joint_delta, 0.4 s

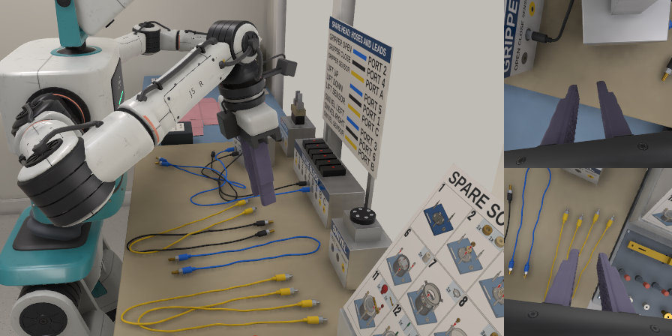R joints 119 74 -90 114 104 -102 27, 405 -349 1102, 19 5 -98, 25 -97 0, 27. L joints 96 67 -101 79 97 -80 -56, 503 462 915, 7 -8 -99, -92 -40 -3, 27. Torso joints 363. Base. Camera 270 -1067 1497, 14 89 -43, 99 -15 1

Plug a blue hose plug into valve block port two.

R499501500501499501500500 L514559491600503497366500 B500500500
